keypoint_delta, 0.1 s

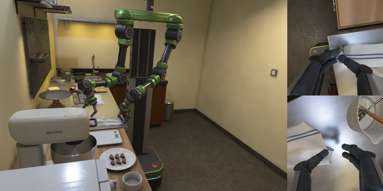R -382 655 1416, -19 98 -1, -98 -18 6, 33, tips 0 -26 145, 12 25 147, -12 25 147. L -98 681 1404, 0 100 0, -100 0 -8, 0, tips 0 15 143, 12 0 147, -12 1 146. Camera 1606, 2 31 95, 100 -7 0

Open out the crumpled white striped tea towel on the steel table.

R487519516507502506498501509t500500500i500501500m500501500 L500500500t500487495i500515492m500513492
